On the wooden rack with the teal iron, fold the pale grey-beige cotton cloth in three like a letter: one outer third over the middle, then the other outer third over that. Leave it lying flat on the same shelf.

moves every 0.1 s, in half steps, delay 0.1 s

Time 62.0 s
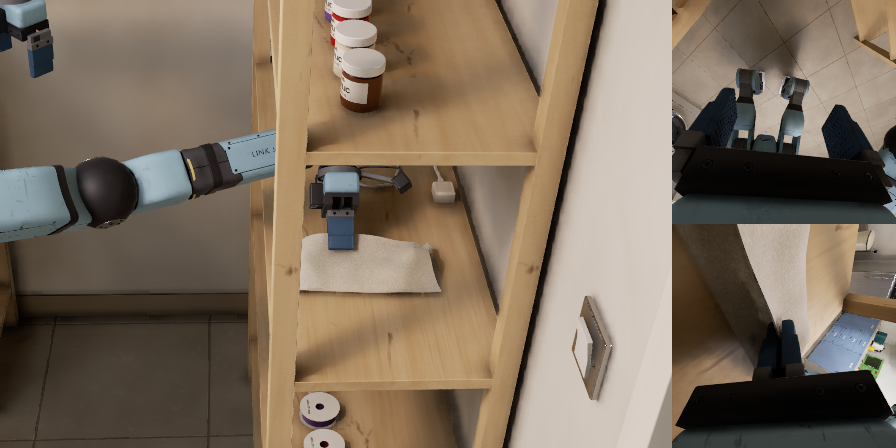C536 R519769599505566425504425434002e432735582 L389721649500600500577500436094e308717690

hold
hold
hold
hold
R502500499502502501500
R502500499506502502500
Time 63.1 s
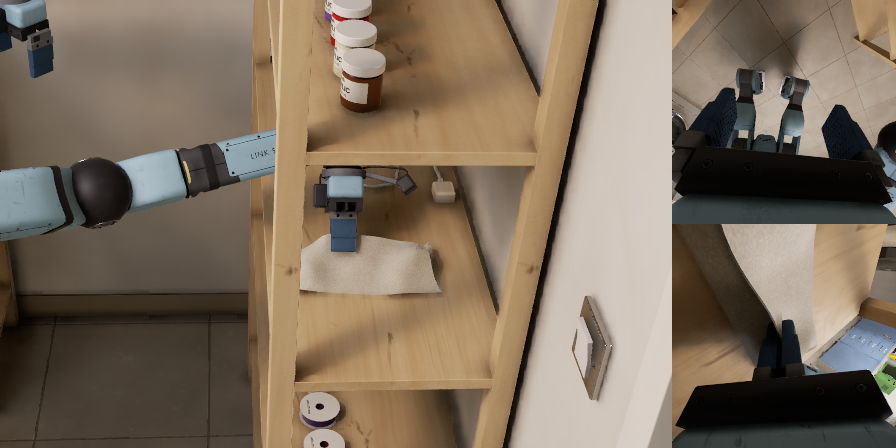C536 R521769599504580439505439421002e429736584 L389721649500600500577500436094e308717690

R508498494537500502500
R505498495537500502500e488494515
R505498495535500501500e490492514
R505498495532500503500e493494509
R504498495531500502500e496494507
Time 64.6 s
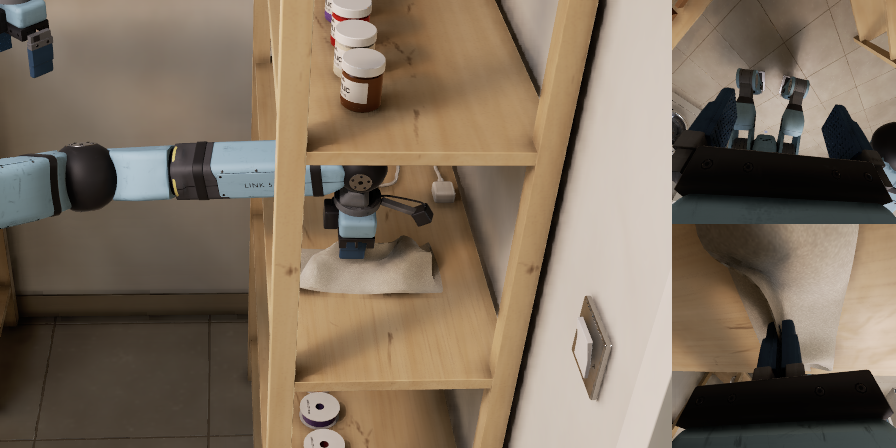C536 R523768596499599517506517402002e424733589 L389721649500600500577500436094e308717690

R498494499516500500500
R496494501514500502500
R495492503514500502500
R495490503514500502500
R495488503512500501500
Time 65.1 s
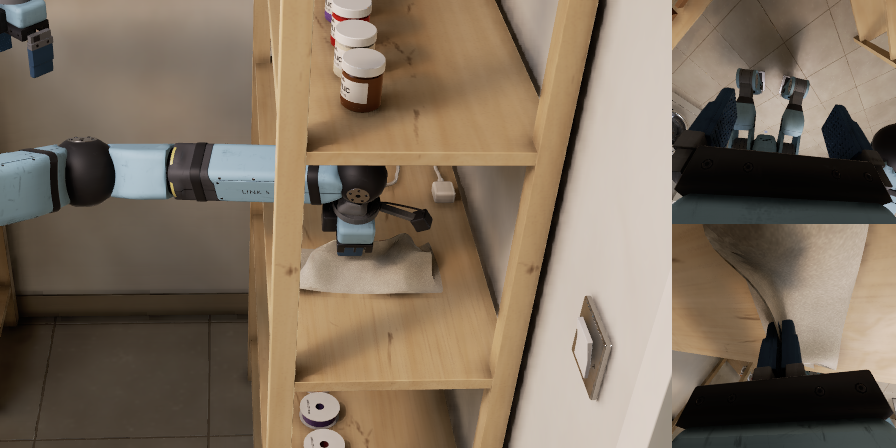C536 R522766596498595531506531405002e424731590 L389721649500600500577500436094e308717690

R493488504513500499500
R491488504510500501500
R490488506508500500500
R493490504506500500500
R493492504506500502500
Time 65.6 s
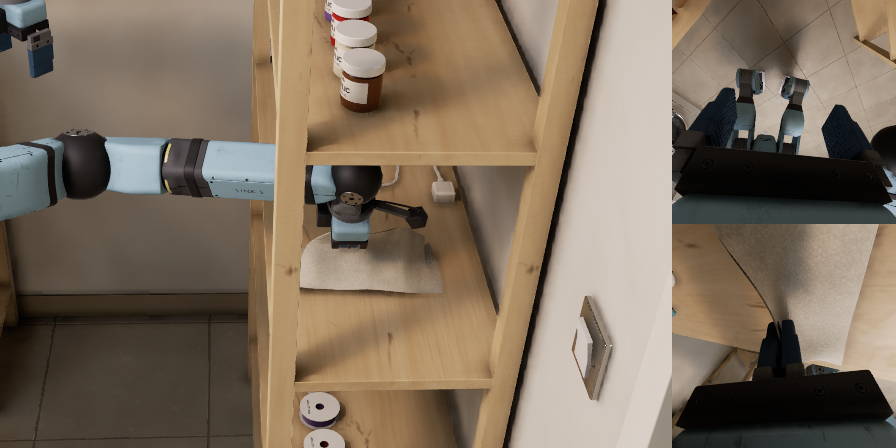C536 R520763597498592540506540409002e423729591 L389721649500600500577500436094e308717690

R495494503
R498496501502500501500
R498498501
hold
hold
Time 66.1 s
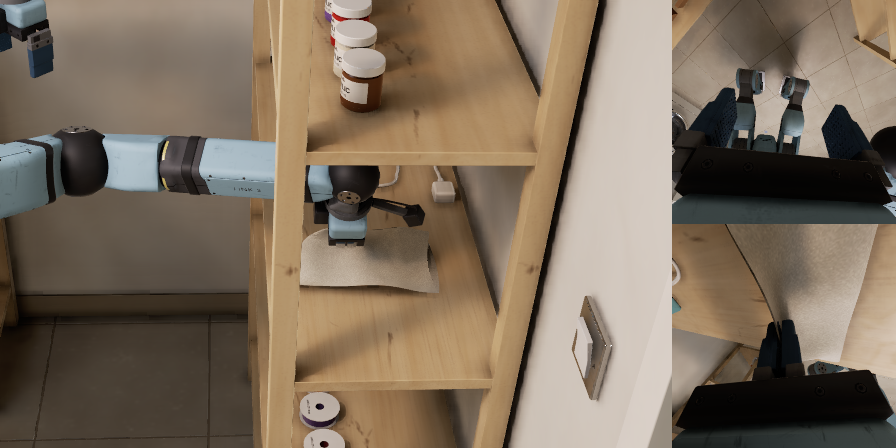C536 R519762598497591542506542409002e422729592 L389721649500600500577500436094e308717690

hold
hold
hold
hold
hold
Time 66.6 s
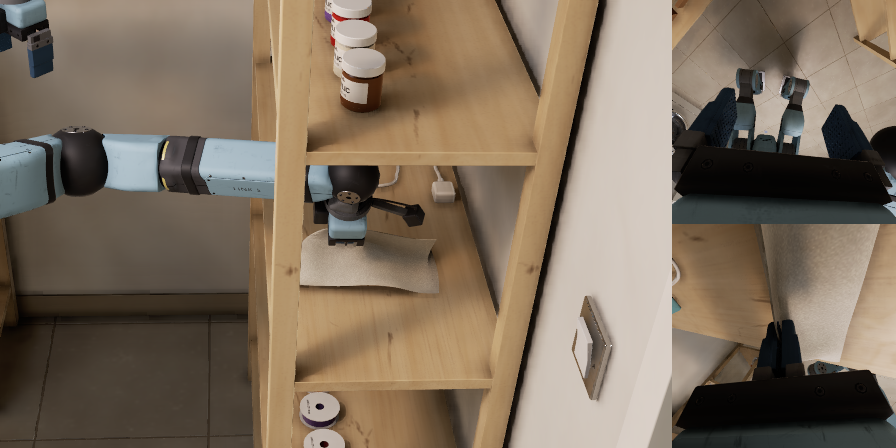C536 R519762598497591542506542409002e422729592 L389721649500600500577500436094e308717690

hold
hold
hold
R500500500498500499500
R500500500494500500500
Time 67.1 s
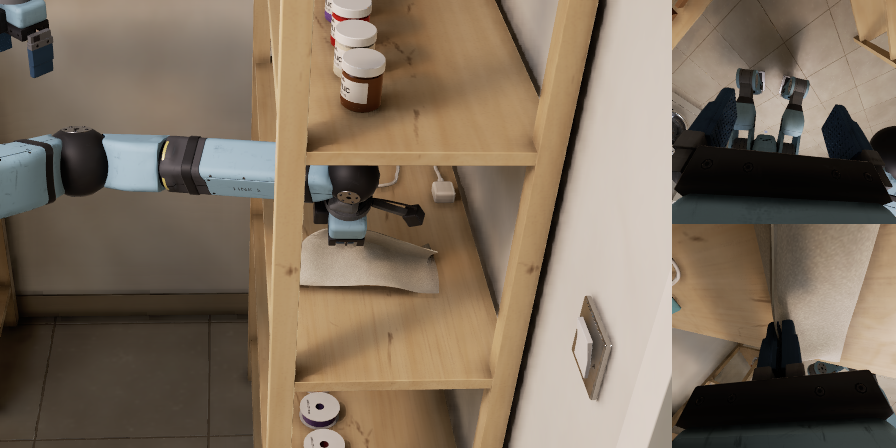C536 R519762598497591542506542409002e422729592 L389721649500600500577500436094e308717690

R499500502486498498500
R499500502478498498500
R498500501471500498500e495502505
R498500501468500497500
R499498504464498496500
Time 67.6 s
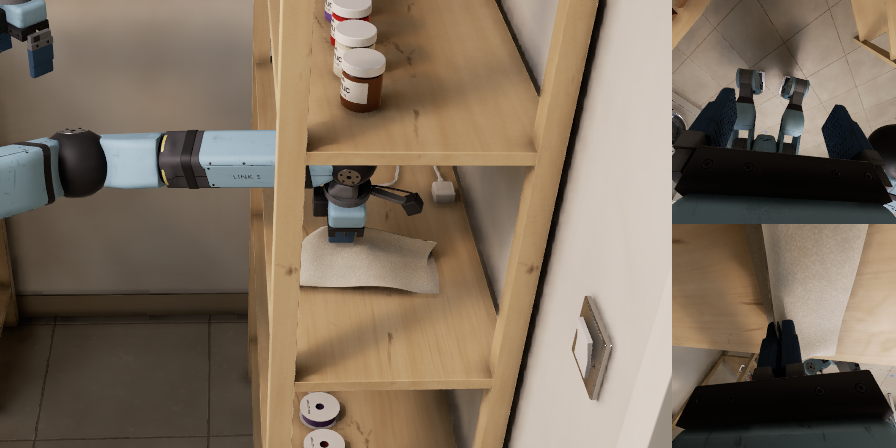C536 R519762598498597524507524403002e421730593 L389721649500600500577500436094e308717690

R499500504463498498500
R499502504463498498500
R497504503464498496500
R497504503464500496500
R498502506464500496500
